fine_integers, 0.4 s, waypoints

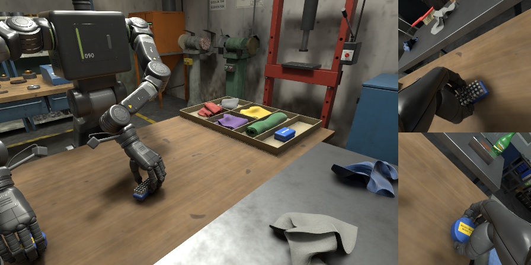R 515 -423 828, 0 0 -100, 100 6 0, 49, tips 15 16 124, 21 80 125, 4 81 125, -13 75 122, -27 76 109. L 526 -125 828, 0 0 -100, -96 -30 0, 28, tips 16 -26 124, 21 -69 125, 4 -69 125, -13 -69 122, -27 -65 109. Base. Camera 1054 -418 1272, -64 64 -42, 71 70 -2
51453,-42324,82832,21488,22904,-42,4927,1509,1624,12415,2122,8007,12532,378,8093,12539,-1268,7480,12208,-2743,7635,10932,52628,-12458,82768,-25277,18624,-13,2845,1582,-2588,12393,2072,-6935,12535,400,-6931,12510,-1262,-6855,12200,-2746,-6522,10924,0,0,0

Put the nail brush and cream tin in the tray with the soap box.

51826,-40908,85476,21642,22838,65,3373,1608,3772,12016,2070,6757,12382,458,7289,12336,-1272,7547,12205,-2739,7665,10933,53048,-11244,85563,-25276,18616,1,1375,1581,-5389,11393,2071,-5285,12084,443,-6239,12294,-1225,-6495,12111,-2754,-6514,10926,-2,21,0
